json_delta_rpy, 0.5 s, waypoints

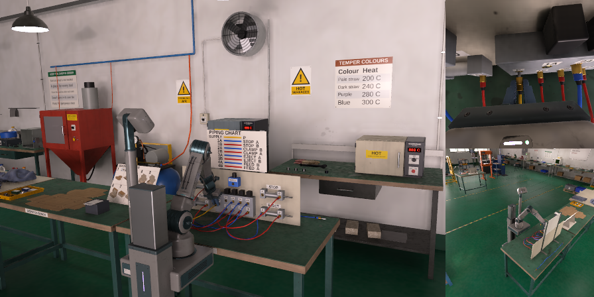R 627 126 909, 48 0 -88, 1 -100 0, 14. Base. Camera -1316 -1062 1625, 85 50 -16, 50 -87 -3

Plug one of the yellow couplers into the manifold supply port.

{"arm": {"position": {"x": 4.4, "y": 0.2, "z": 1.9}, "rotation": {"roll": 0.2, "pitch": -0.5, "yaw": 0.2}, "grip": 0.00}, "base": {"forward": 0.1, "left": 0.0, "turn_left": 0.0}}
